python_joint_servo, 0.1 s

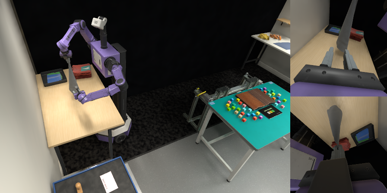R joints 157 -6 43 83 22 -114 21, 405 -17 1232, -15 -27 -95, 89 -46 -1, 2. L joints 107 81 54 106 147 70 -121, 443 224 1052, 2 -95 -32, -100 -2 0, 34. Torso joints 810. Base. Camera 761 1651 2219, -47 -60 -65, -83 56 8
right.servo_j([2.746, -0.111, 0.758, 1.457, 0.381, -1.991, 0.360])
right.gripper.move(0.002)
left.servo_j([1.870, 1.410, 0.935, 1.857, 2.559, 1.228, -2.117])
left.gripper.move(0.034)
torso.move(0.810)
base.move(0.000, 0.000, 0.000)

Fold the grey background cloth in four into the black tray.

right.servo_j([2.743, -0.125, 0.722, 1.434, 0.457, -2.010, 0.512])
right.gripper.move(0.000)
left.servo_j([1.858, 1.439, 0.926, 1.921, 2.576, 1.143, -2.098])
